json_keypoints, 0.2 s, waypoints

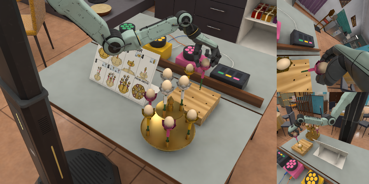R 647 -405 274, -18 -25 -95, 80 -60 0, 52, tips 19 20 148, 31 90 150, 8 91 150, -14 52 67. Base. Camera -371 -978 1060, 52 54 -66, 72 -69 0
{"arm": {"points": [668.2, -375.5, 388.2, 617.9, -384.0, 273.9, 675.3, -426.7, 274.1], "thumb": [19.1, 20.0, 148.3], "index": [30.6, 89.9, 150.2], "middle": [8.2, 91.4, 149.7], "ring": [-13.5, 51.7, 67.2]}, "base": [0.0, 0.0, 0.000]}

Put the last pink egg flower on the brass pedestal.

{"arm": {"points": [644.7, -395.3, 392.1, 598.1, -403.6, 278.2, 640.4, -441.7, 277.9], "thumb": [20.1, 35.6, 146.2], "index": [29.6, 81.5, 148.9], "middle": [8.1, 83.3, 147.7], "ring": [-13.5, 51.3, 67.8]}}
